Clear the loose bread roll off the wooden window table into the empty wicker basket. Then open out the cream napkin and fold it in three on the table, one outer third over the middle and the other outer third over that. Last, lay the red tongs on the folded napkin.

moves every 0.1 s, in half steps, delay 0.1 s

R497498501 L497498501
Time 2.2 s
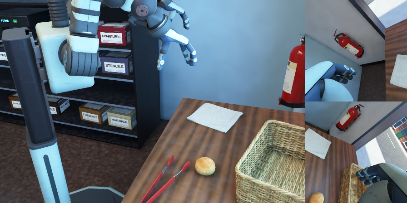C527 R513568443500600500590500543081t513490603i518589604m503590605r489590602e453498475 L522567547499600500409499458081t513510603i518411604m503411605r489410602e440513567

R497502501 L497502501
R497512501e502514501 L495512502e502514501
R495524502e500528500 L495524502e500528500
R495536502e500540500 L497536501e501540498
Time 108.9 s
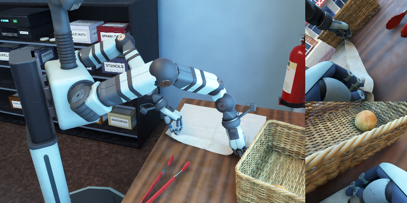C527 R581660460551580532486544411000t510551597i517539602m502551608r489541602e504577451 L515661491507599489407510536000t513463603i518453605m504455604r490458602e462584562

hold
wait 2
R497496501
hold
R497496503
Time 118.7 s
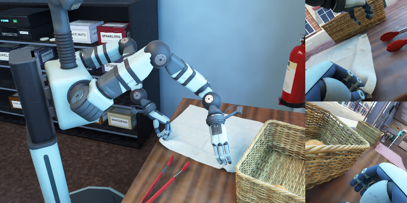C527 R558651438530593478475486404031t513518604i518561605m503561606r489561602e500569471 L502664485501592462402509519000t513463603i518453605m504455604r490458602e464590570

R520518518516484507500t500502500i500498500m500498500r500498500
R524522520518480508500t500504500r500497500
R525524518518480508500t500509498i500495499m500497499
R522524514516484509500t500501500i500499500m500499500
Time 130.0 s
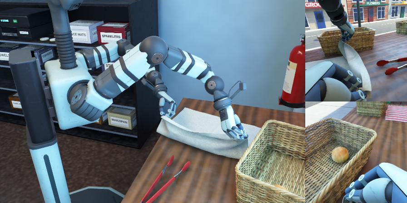C527 R576639456571570495462533414000t511536605i518542605m504542606r489538602e498567468 L506647500473568432411509545000t513463603i518453605m503455604r490458602e455602600

R531526543512508492500 L520520533488508508500
R531528538511508494500 L519520531488506508500
R528530535511508494500 L518522528489506506500
R525532531511506494500 L518522523491506505500
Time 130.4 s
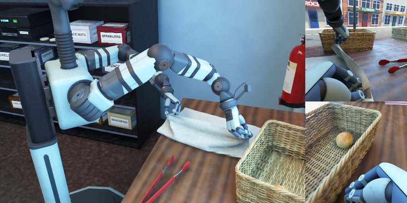C527 R584646465574568497458542420000t511536605i518542605m504542606r489538602e503576474 L511651506465560428413509549000t513463603i518453605m503455604r490458602e455609601

R523534526511506494500 L515522520492506503500
R521534521511506494500 L512522517492504503500
R521534521511506494500 L510524516494504504500
R519530517509504495500 L509520513497504503500
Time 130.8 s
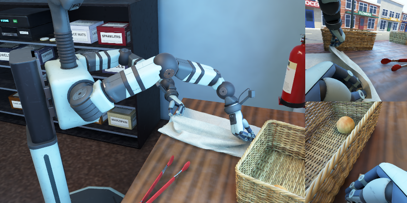C527 R589653470576565499456550425000t511536605i518542605m504543606r489538602e506582477 L514656510461555426415509551000t513463603i518453605m503455604r490458602e456613600

R515528516508502497500 L508516512
R514524513508502497500 L508514512
R510520511506502496500 L507514510
R504512506 L502510505
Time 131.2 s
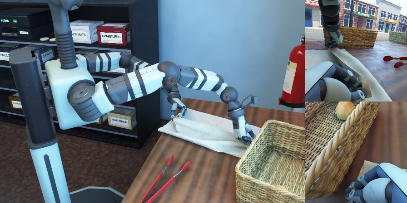C527 R594660474577564502455556430000t511536605i518542605m504543606r489538602e508592479 L517660513459553426415509553000t513463603i518453605m503455604r490458602e457616598

R499502502501500498500
hold
hold
hold
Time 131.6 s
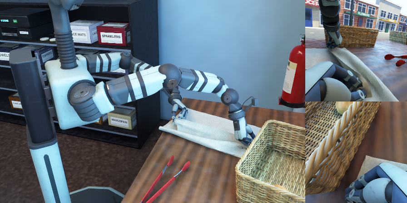C527 R594661475578563502456557431000t511536605i518542605m504543606r489538602e508592479 L518661513459553426415509553000t513463603i518453605m503455604r490458602e457617598

R481480483495498502500 L489486491
R466460469489496504500 L479474479503498499500
R459448464489496504500 L473468472503498497500
R459450464489496504500 L473470472504498495500e498486505
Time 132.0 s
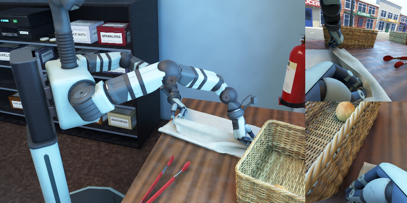C527 R590656471577564501456553427000t511536605i518542605m504543606r489538602e506582474 L515658510460554426415508552000t513463603i518453605m503455604r490458602e456614599

R461456465487496505500 L477472474503498497500e498492504
R461460460487496505500 L477474472503496497500
R460464458489494504500 L473476468505496498500
R459468455491494505500 L470478464506496496500
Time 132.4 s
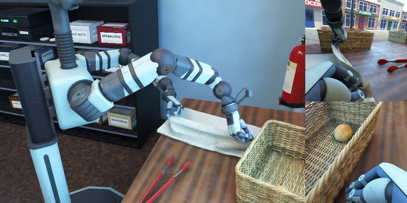C527 R583648463575566498457546422000t511536605i518542605m504543606r489538602e503574470 L511653505463557427414509551000t513463603i518453605m503455604r490458602e456612600

R460474453490494507500 L469482462504496495500
R462480454491494505500 L470488464503496497500
R464494458492496503500 L471500467505496498500
R470506460494498504500 L475508469505496498500
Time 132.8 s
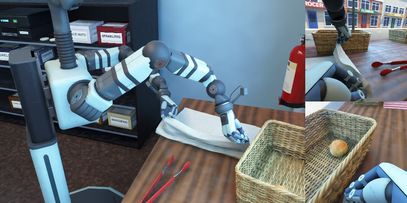C527 R574642451573569496460538417000t511536605i518542605m504543606r489538602e497565459 L504649496466561428413509548000t513463603i518453605m503455604r490458602e457608598

R477512468497498503500 L479514473503498497500
R484512482497498501500 L486514483
R499504506500500500500 L498506504
R517496530503504497500 L510498522497502503500
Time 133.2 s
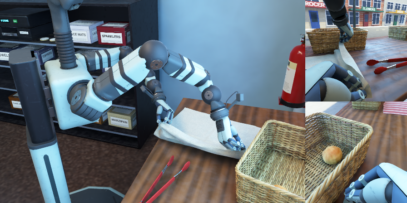C527 R570645445572570496460535415000t511536605i518542605m504543606r489538602e497565456 L501652491468563429412509547000t513463603i518453605m503455604r490458602e458608597

R524502539506506496500 L517500530494504504500
R524514535508506497500 L517508525495504502500
R525524531509506495500 L515512520495504502500
R524528529509506495500 L513514519
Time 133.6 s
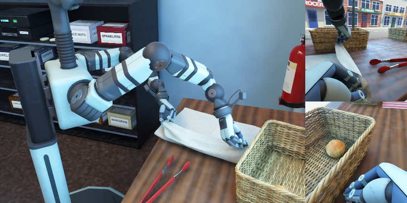C527 R575646452573569496458539418000t511537605i518542605m504543606r489538602e499568461 L504653496466560428413509549000t513463603i518453605m503455604r490458602e457610598

R524528529507504494500 L511516518497504501500
R524528530507504494500 L511516518495504502500
R521526527509506495500 L510514516
R519524526509504495500 L510514516497502501500
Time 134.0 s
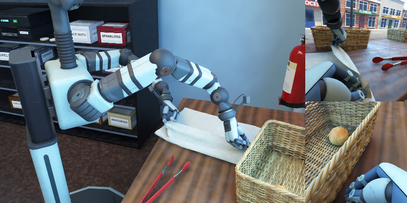C527 R582654459575566497456546423000t511537605i518542605m504543606r489538602e505577467 L508657500462557427414509551000t513463603i518453605m503455604r490458602e457614598

R518520523508502497500 L508512512
R519520522508504497500 L508510512500502500500
R518520523508504497500 L508508512499502502500
R516518523507502499500 L508508512
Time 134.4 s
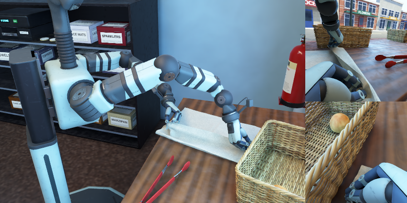C527 R586659465576565499455552428000t511537605i518542605m504543606r489538602e507583471 L510660503461556427415509552000t513463603i518453605m503455604r490458602e457615598

R509510513 L505504509
R501502503501500498500 L498500504
hold
hold
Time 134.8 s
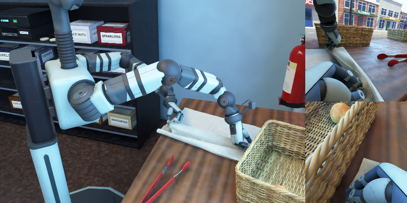C527 R588661467576564500455554429000t511537605i518541605m504543606r489538602e508585472 L512661504460556427415508552000t513463603i518453605m503455604r490458602e457616597

hold
hold
R497498501
hold
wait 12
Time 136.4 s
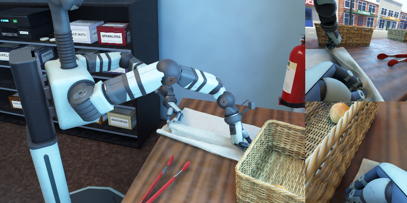C527 R588661467577564500455554429000t511537605i518542605m504543606r489538602e508585472 L512661504460556427415508552000t513463603i518453605m503455604r490458602e457616597

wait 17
R505498509503500499500 L501500507498500499500
R513498519503500497500 L504500515
R515500524503500497500 L506502520497502501500
R514500522 L505502518m500501500
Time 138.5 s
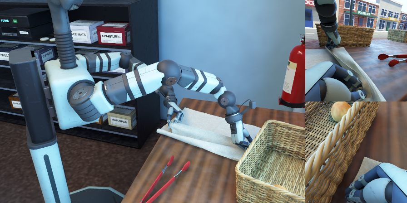C527 R590661469577564501455556430000t511537605i518542605m504543606r489538602e508587473 L512661506461555426415509552000t513463603i518453605m503455604r490458602e457616598

R510500516501500498500 L503500512t501496499i499505498r500499500
R506498507 L499498508t500502501i500501499m500498501r500495500
R501498503501502498500 L498496505t500508502i500497500m500495501r500493500
L497496503503500499500i500500499m500497501
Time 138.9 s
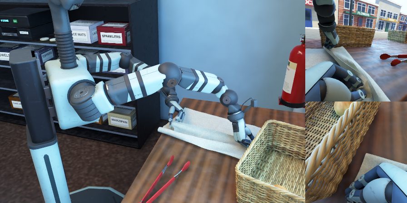C527 R593661473577563502456557431000t511537605i518542605m504544606r489538602e508590477 L514661509460554426416509553000t513463603i517452606m503454605r490457602e457616598

L497496503t500509501i500497500m500495500r500494500
L498498504t500503500i500499500m500499500r500498500
L498498504501500498500t500504500i500496500m500497500r500496500
L498496504t500501500i500499500m500499500r500498500
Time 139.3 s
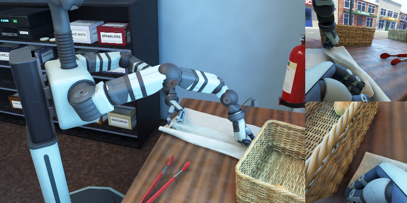C527 R593662473578563502455557431000t511537605i518542605m504544606r489538602e509591477 L514661509460555427416509553011t513472605i518449605m503449605r490449602e456615599

L498496504503498499500t500504500i500496500m500496500r500495500
L498494504503498497500t500501500i500499500m500499500r500499500
L500486511507500494500t500504500i500496500m500496500r500496500
L503478519513500491500t500501500i500499500m500499500r500499500
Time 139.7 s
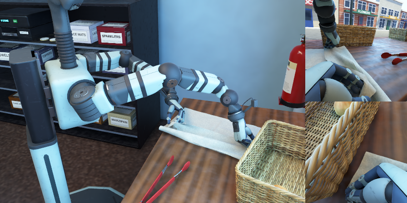C527 R593661473578563502455557431000t511537605i518541605m504544606r489538602e509591477 L514660510461558428415509553016t513475605i518446605m503446605r490446602e456613599

L504472524518498489500t500504500i500496500m500496500r500496500e496462509
L505470527521496488500t500501500i500499500m500499500r500499500e493460510
L505470527521498488500t500504500i500496500m500496500r500496500
L505472527519498487500t500501500i500499500m500499500r500499500
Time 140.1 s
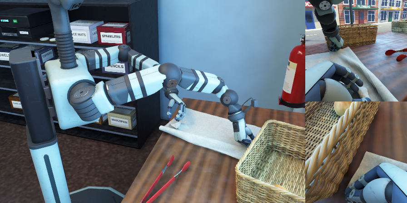C527 R593661473578563502455557431000t511537605i518541605m504544606r489538602e509590477 L516656515467569435415509552022t513478605i518443605m503443605r490443602e455606601

L505470527519498487500t500504500i500496500m500496500r500496500
L504472526518498489500t500504500i500496500m500496500r500496500
L502482516512500492500t500504500
L499492506505500498500
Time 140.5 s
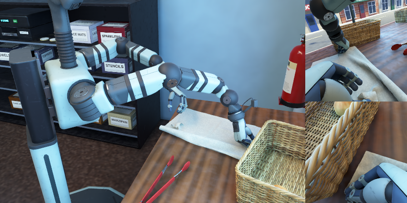C527 R593661473578563502455557431000t510537605i518541605m504544607r489538602e509590477 L518650521476581446415509553031t512482605i518439605m503439605r490438602e453595602

hold
hold
hold
hold
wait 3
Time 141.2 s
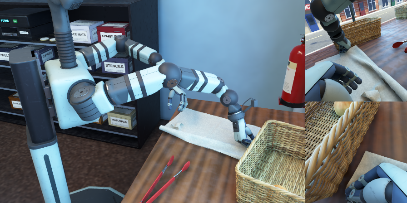C527 R593661473578563502455557431000t511537605i518541605m504544607r489538602e509590477 L518649522476581447415509553033t512483605i518438605m503438605r490437602e453595602

hold
hold
hold
hold
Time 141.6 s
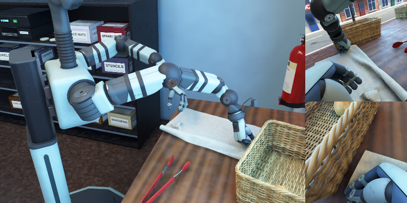C527 R593661473578563502455557431000t510537605i518542605m504543606r489538602e509590477 L518649522475581447415509553033t512483605i518438605m503438605r490437602e453595602

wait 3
L498500495507510494500t500501500m500499500
L498502490514522489500i500499500r500499500
L497502488517526488500
L499502488517526488500t500501500i500499500m500499500
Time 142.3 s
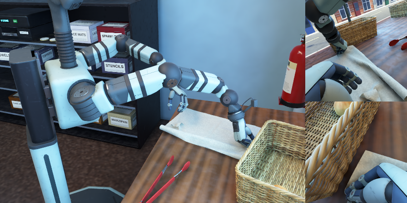C527 R593661473578563502455557431000t510537605i518542605m504543606r489538602e509590477 L518650521475585453420509560034t512484605i518437605m503437605r490437602e454593599

L499500488515526487500
L496502489516526485500i500499500r500499500
L496502489514526484500
Rm500495498 L498502490514526484500t500501500m500499500r500499500
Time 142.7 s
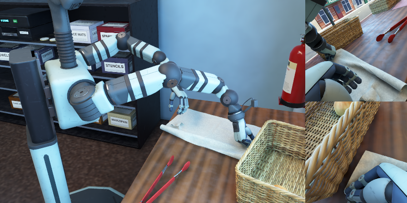C527 R593662473578563502455557431000t511538605i518542605m504541605r489538602e509590477 L518651519476592469434508575036t512485605i518436605m503436605r489436602e457588592

L498502490512526483500
L496502489510526483500t500501500i500499500r500499500
L496502489510526483500
L496502489510526483500t501501500i500499500m500499500r500499500
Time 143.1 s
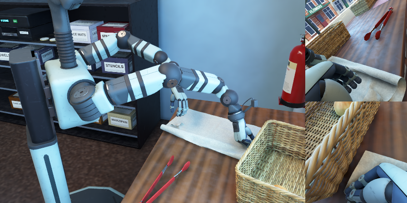C527 R593662473578563502455557431000t511538605i518542605m504542606r489538602e509590477 L518652516484597483454508588037t512485605i518436605m503435605r489435602e459585584

L496506489508528482500
L495508491506526481500t500501500i500499500
L495510491506526481500t500501500
L496512489506526481500t500501500r500499500
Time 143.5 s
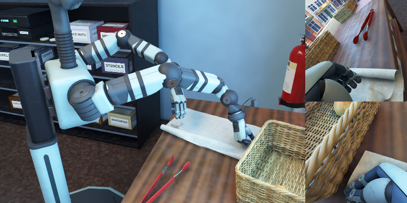C527 R593662473578563502455557431000t511538605i518542605m504542606r489538602e509590477 L518654515493599490471508596039t513486605i518435605m503435605r489434602e459583581

L496516489506526483500
L496518489504528482500t500501500m500499500
L498518490502528481500
L497518492502524481500
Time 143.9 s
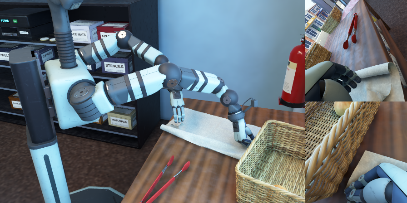C527 R593661473578563502455557431000t511538605i518542605m504542606r489538602e509590477 L518658512507600494496506600040t513487605i518434605m503434605r489434602e461584576

L495512496501514487500
L496504498500506496500
hold
L497498501
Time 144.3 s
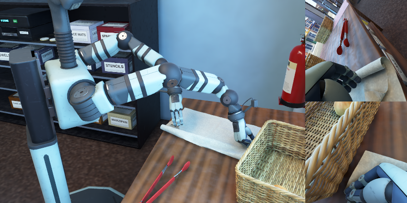C527 R593661473578563502455557431000t511538605i518542605m504542606r489538602e509590477 L518660511514599494505506600041t513487605i518434605m503434605r489434602e461584576

Lt500498500i500501500m500502500r500502500
L498498505t500495500i500502500
L496500509t500498500i500501500
L496502509t500499500r500502500
L496502509t500495499i500503500m500502500
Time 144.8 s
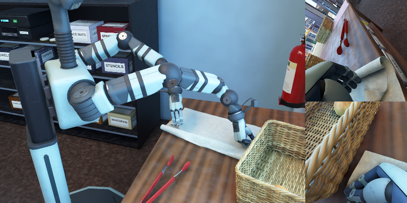C527 R593661473578563502455557431000t511538605i518542605m504542606r489538602e509590477 L518660512514599494505506600036t513484605i518436605m503435605r489435602e461584576

L497506507502500501500t500499500i500501500
L498512504t500497500i500501500r500502500
L497514501503500499500t500494499i500504499m500502499
L497512501t500501500i500501500m500501500r500501500
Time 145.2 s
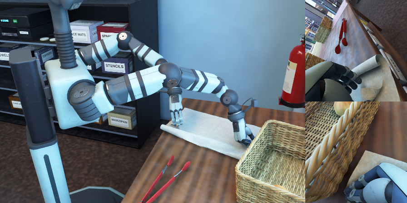C527 R593661473578563502455557431000t511538605i518542605m504542606r489538602e509590477 L518662513513599495505505600032t513482604i518437605m503437605r489437602e461585576

hold
hold
Lt500499500i500501500m500502500r500502500
Li500501500m500501500r500504500
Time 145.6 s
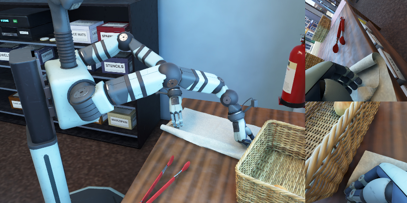C527 R593661473578563502455557431000t511538605i518542605m504542606r489538602e509590477 L518664513514599495505504600031t513482604i518439605m503439605r489438602e461585576

L497498503t500494499i500503499m500502499r500505500
Lt500499500i500502500m500502500r500501500
Lt500498500m500501500r500502500
Lt500501501i500499501r500501500
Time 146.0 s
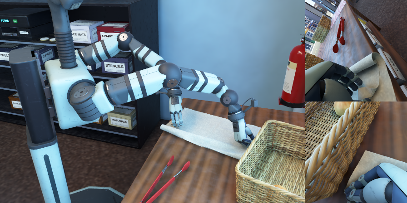C527 R593661473578563502455557431000t511538605i518542605m504542606r489538602e509590477 L518663513514599495505504600026t513479604i518441605m503441605r489443602e461585576

Lt500498500i500502500m500503500
Lm500501500r500503500
Lt501493498i500505499m500503499r500504500
Lt500498500i500502500m500502500r500501500
Lt500501500i500499500m500499500r500502500
Lt500498500i500501500m500501500
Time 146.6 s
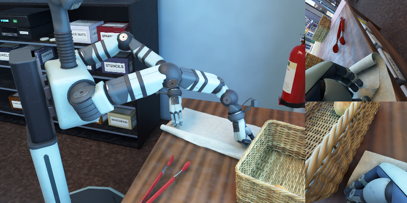C527 R593661473578563502455557431000t511538605i518542605m504542606r489538602e509590477 L518663513514599495505504600019t513475604i518444605m503444605r490447602e461585576

Lt500501500i500501500m500501500r500500499
Li500499500m500499500r500501500
Lt500497500i500502500m500501500r500501500
Lt500492498i500504499m500502499
Lt500490498i500506499r500501500
Lt499502501i500500501m500501501r500498500
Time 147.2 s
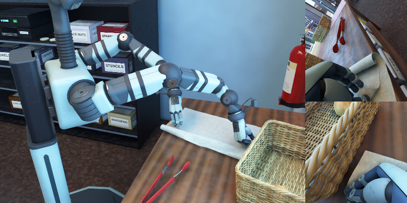C527 R593661473578563502455557431000t511538605i518542605m504542606r489538602e509590477 L518663513514599495505504600010t513469603i518448604m503445604r490448602e461585576

Lt500504501i500498501m500499501r500501500
Lt500499500i500501500m500501500r500503500
Lt501493498i500504498m500503499
Lt500502501i500501500m500501500r500500501
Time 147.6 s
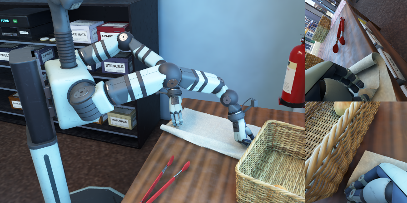C527 R593661473578563502455557431000t511538605i518542605m504542606r489538602e509590477 L518663513514599495505504600009t513469603i518449604m503446605r490450602e461585576

Lm500501501r500499500
Lt500501500i500500501m500499500r500501500
Lt500493498i500504499m500502499r500503500
Lt501490497i500506498m500503499
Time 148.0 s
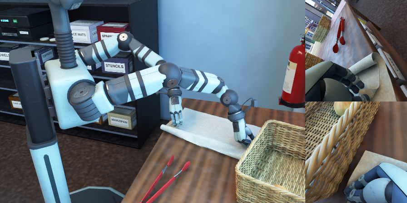C527 R593661473578563502455557431000t511538605i518542605m504542606r489538602e509590477 L518663513514599495505504600010t513471604i518449605m503447605r489450602e461585576

L497498503
hold
Lt500497499
Lr500501500
